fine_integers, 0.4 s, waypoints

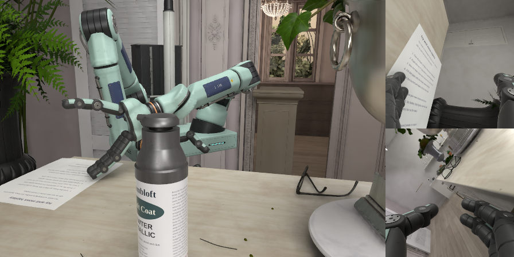R 554 -197 5, 81 57 -14, 23 -52 -82, 40, tips 0 -32 176, 15 30 178, -15 30 178. L 540 -523 106, 2 -97 -26, 0 -26 97, 152, tips 0 92 177, 15 -91 178, -15 -91 178. Camera 1300 -670 294, -84 50 -22, 51 86 0
55392,-19748,475,-18208,3286,-11255,3963,0,-3199,17642,1517,3015,17765,-1517,3013,17764,53994,-52302,10636,18333,180,150,15230,0,9229,17652,1517,-9085,17821,-1517,-9071,17811

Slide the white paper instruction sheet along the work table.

55405,-19748,460,-18209,3286,-11254,3998,0,-3244,17626,1517,3046,17773,-1517,3046,17773,54034,-52323,9525,18316,197,168,15230,0,9223,17656,1517,-9077,17828,-1517,-9063,17818
